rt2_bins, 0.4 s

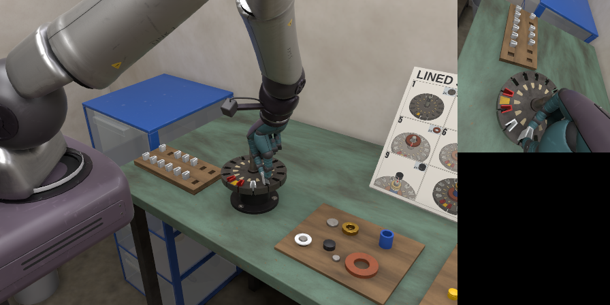R 490 -61 109, -10 -22 -97, 45 86 -24, 5, tips 15 32 124, 16 60 125, 7 45 63, -10 43 56, -22 42 51. Base. Camera -128 -538 592, 64 60 -48, 66 -75 -6

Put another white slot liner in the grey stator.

0 126 125 125 159 114 127 255 128 128 128 128 128 128 128 128 128 128 128 128 128 128 128 128 128 128
